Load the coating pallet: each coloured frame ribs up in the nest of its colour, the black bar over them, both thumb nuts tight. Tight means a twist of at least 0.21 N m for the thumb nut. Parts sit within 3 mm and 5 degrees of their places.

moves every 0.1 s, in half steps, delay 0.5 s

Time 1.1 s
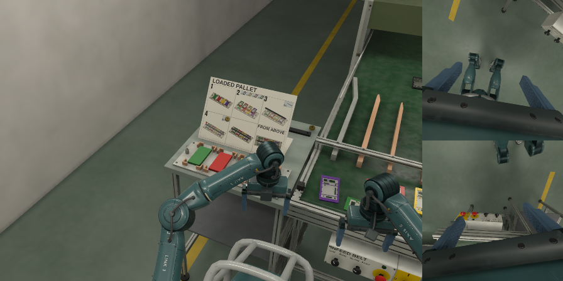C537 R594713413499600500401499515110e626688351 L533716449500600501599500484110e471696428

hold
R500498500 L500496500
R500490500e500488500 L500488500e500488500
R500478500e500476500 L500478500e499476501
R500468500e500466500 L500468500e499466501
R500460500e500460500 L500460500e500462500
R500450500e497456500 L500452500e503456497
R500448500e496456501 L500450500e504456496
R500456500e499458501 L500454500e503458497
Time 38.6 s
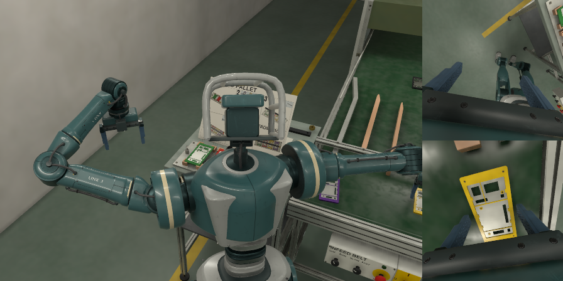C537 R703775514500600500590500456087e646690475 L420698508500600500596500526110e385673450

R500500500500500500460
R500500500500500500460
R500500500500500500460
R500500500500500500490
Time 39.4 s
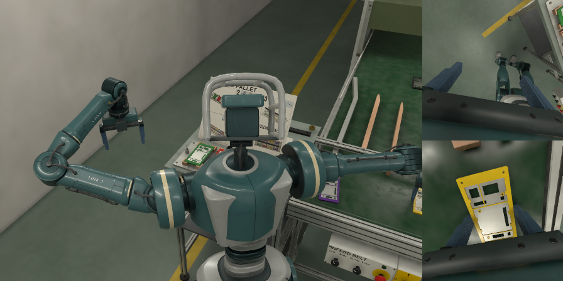C537 R703777514500600500590500456075e646691476 L420698508500600500596500526110e385673450

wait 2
R500478500
R497450500
R487426501e495468459
R468414507
R435430517
R404458526
R387480532
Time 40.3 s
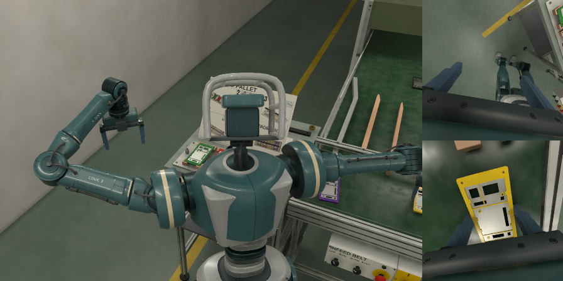C537 R703772514500600500590500456075e646688474 L421698508500600500596500526110e385673450

R383494533e489472475
R381502535
R380502533501502501500
R380502533
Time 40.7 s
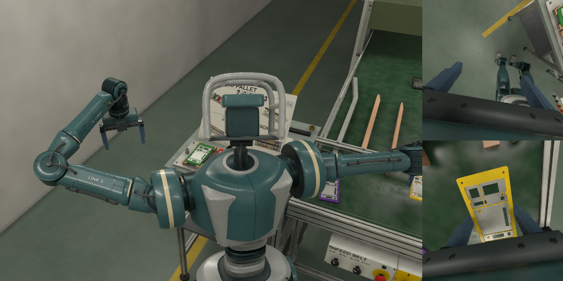C537 R689757518501600500590499456075e644678463 L420698508500600500596500526110e384672450

R381502532e500494511
R383502533e504502518
R381500535e506506528
R381500535e509512540
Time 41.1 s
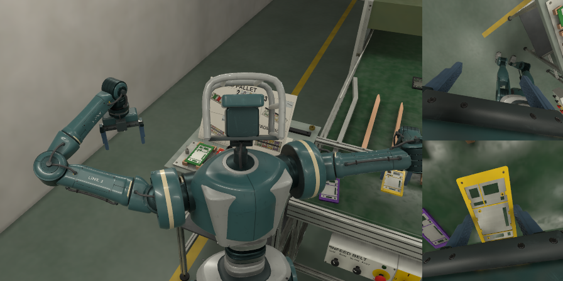C537 R667756524501600500590499456075e642673460 L420698508500600500596500526110e385672450

R383500533e512520545
R381500532e513530555
R381502532501502501500
R383500533
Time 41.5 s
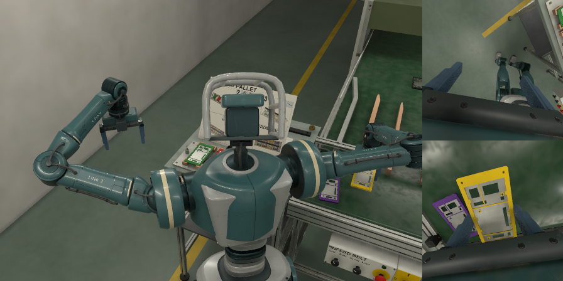C537 R640756531501600500590499455075e642671462 L420698508500600500596500526110e384672450

R381500535
R381500535
R381500532
R381500532
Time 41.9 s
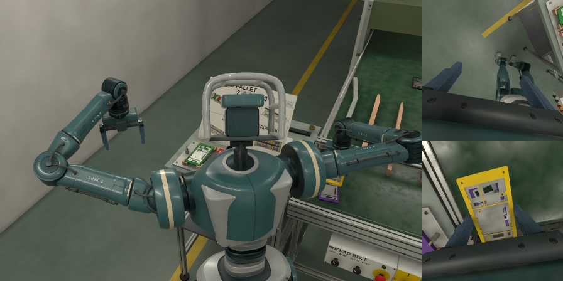C537 R611756539500600500589500455075e644678476 L420698508500600500596500526110e385672450

R380500533e443592612
R380500533
R381500532
R381500532503500500500
